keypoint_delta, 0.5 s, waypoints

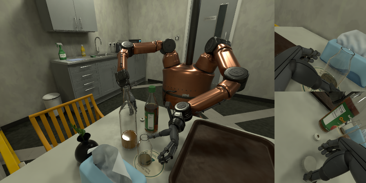R -42 391 653, 0 100 0, 42 0 -91, 60, tips 12 4 106, 18 77 106, 3 76 105, -10 78 102. L 54 362 339, -91 34 -24, -25 0 97, 81, tips 13 11 103, 18 -89 104, 3 -90 105, -11 -90 102. Camera 426, -1 39 92, 100 3 0

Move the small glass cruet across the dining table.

R500524500507501483491501517t501508499i500493500m500496500r500497500 L464512491499500499500500499t501499500i500500500m500500500r500501500
